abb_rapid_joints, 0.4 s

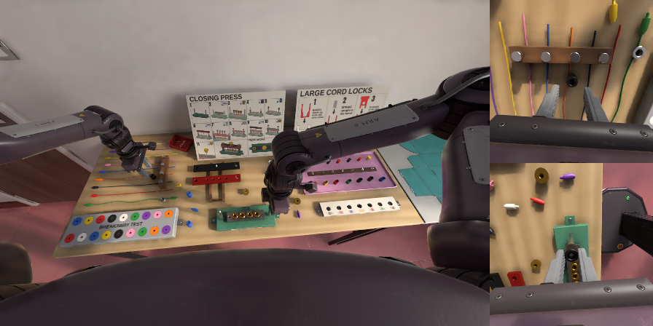R joints 98 32 -116 127 -68 -8 89, 325 -101 132, 0 0 -100, -100 -5 0, 21. L joints 92 53 -123 74 -59 10 27, 518 411 69, 0 0 -100, -100 -6 0, 38. Torso joints 797. Base. Head -2 56. Camera 127 0 695, 55 -2 -83, -3 -100 0
T_ROB_R: MoveAbsJ [97.8,31.5,-116.2,126.7,-68.2,-7.8,89.2], vmax, fine, tool0;
T_ROB_R: g_MoveTo 20.7;
T_ROB_L: MoveAbsJ [92.0,52.9,-123.3,73.6,-59.4,9.7,26.6], vmax, fine, tool0;
T_ROB_L: g_MoveTo 37.5;
Set_torso [796.6];
Set_base [0.0,0.0,0.0];
Set_head [-1.6,56.2];

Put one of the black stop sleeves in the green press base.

T_ROB_R: MoveAbsJ [96.0,31.1,-117.2,125.2,-67.1,-9.6,88.0], vmax, fine, tool0;
T_ROB_R: g_MoveTo 0.0;
T_ROB_L: MoveAbsJ [92.0,52.8,-123.3,73.5,-59.4,9.7,26.6], vmax, fine, tool0;
Set_base [0.0,-0.1,0.0];
Set_head [-1.7,56.2];
